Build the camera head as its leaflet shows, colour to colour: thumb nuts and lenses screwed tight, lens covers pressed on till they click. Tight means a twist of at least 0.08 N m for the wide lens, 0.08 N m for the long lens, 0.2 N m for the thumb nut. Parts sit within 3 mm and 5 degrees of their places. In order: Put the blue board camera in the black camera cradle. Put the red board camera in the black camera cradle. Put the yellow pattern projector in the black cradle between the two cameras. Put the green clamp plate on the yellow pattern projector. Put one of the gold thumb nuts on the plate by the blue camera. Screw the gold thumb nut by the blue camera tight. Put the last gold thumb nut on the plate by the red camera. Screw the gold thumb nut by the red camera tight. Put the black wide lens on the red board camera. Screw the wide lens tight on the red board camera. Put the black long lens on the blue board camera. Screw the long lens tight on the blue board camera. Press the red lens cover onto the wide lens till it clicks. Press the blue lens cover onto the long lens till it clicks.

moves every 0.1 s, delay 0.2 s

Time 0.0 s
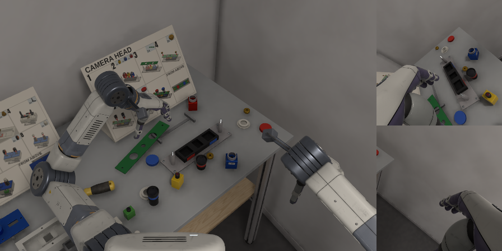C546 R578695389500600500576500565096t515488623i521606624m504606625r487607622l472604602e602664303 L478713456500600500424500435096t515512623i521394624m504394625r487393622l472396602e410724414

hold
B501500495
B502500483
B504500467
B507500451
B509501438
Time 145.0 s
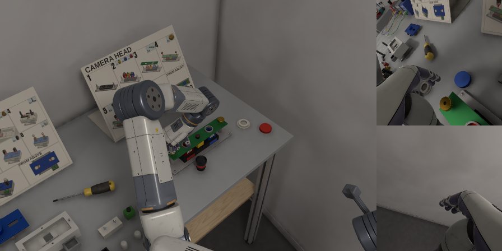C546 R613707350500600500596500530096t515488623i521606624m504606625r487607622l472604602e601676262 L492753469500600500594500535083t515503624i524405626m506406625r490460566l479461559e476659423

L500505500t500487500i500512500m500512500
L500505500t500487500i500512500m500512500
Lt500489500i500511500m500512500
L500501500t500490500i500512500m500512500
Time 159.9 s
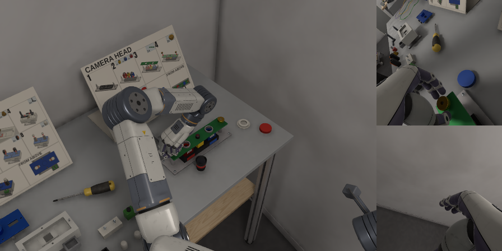C546 R613707350500600500596500530096t515488623i521606624m504606625r487607622l472604602e601676261 L492756469500600500585500552025t515473624i524433625m506433625r490459566l479461559e467669428

L500500501501508500500t499500500i500505500m500505500
L500500500500512500500i500501500m500503500
L500500500500519500500t500493498i500502499m500502499
L500500500500527500500t501487496i499504498m500503497r500500497l500500498
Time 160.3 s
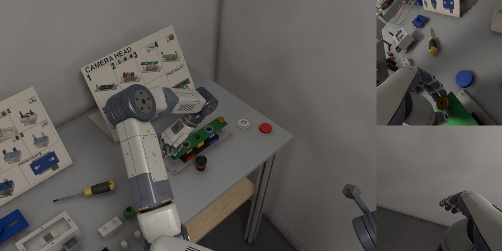C546 R613707350500600500596500530096t515488623i521606624m504606625r487607622l472604602e601676261 L492756469500600500590500543021t515473625i524436626m506438626r490459566l479461559e469667427

L500500500500541500500t501485496i499506498m500504497l501500497e487491487
L500499500500552500500t501489497m500504498
L499499500501558500500r500500497l501499497
L499499500501559500500t501489497m500505498
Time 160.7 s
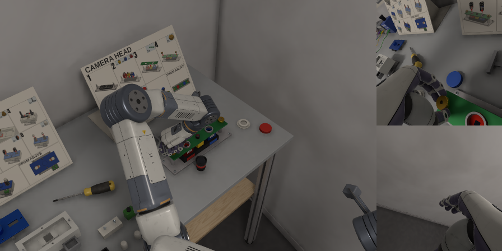C546 R613708350500600500596500530096t515488623i521606624m504606625r487607622l472604602e601676262 L492756469500600500600500491018t515470624i524436625m506437625r491460563l479461557e464663422

L500499501500559500500t501487497i499507498m500506498r499500497l500500498
L501499501500558500500t501486496r499500497l500500498
L501499501500559500500l500500498
L501499500500558500500t502486496r500499497l500499498
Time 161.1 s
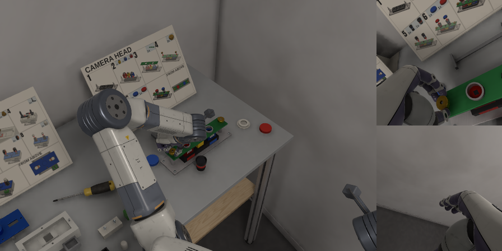C546 R613707350500600500596500530096t515488623i521606624m504606625r487607622l472604602e601676262 L491756469500600500561500421018t515470624i524436625m506437625r490460560l479460554e452658410

L501499500500551500500l500499498
L501499500501543499500
L501499500500538499500e475513484
L501500499500535499500r500499499l500499499e470522488
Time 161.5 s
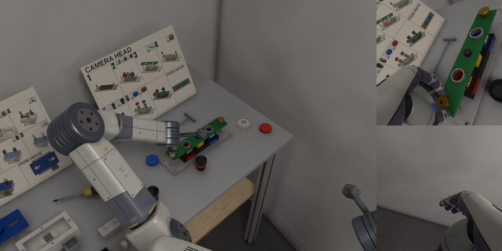C546 R613707350500600500596500530096t515488623i521606624m504606625r487607622l472604602e601676261 L491756469500600500495500400018t515470624i524436625m506437625r490459557l478459552e441658398

L501500499500531499500e473525492
L501499500500529500500e472532494
L501499500500529501500e464550496
L501500500500531500500
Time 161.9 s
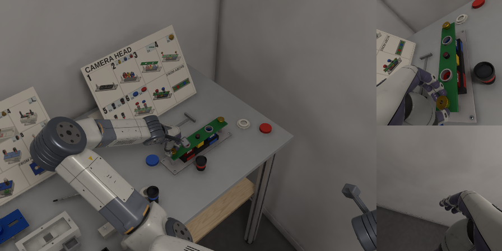C546 R613707350500600500596500530096t515488623i521606624m504606625r487607622l472604602e601676261 L491756469500600500452500412018t515470624i524436625m506437625r490458556l478458551e430668395

L501500499500535500500
L501500499500537500500
L502500499500543500500
L502500499500551500500
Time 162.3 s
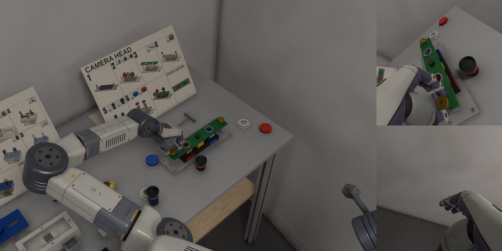C546 R613707350500600500596500530096t515488623i521606624m504606625r487607622l472604602e601676261 L491756469500600500415500448018t515470624i524436625m506437625r490458556l478458551e418692396

L501500499500558500500
L501500499499560501500
L501499499499548501500
L501499498500526501500
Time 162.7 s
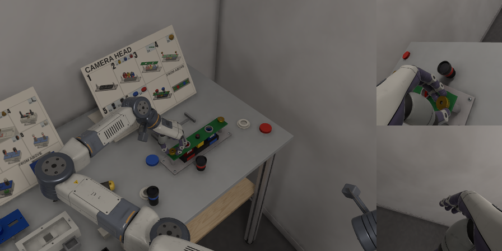C546 R613707350500600500596500530096t515488623i521606624m504606625r487607622l472604602e601676261 L491756469501600500401501512018t515470624i524437625m506437625r490458556l478458551e422709409

hold
L500499498500501501500
hold
Lt502489497i499505499m500504498r500499500
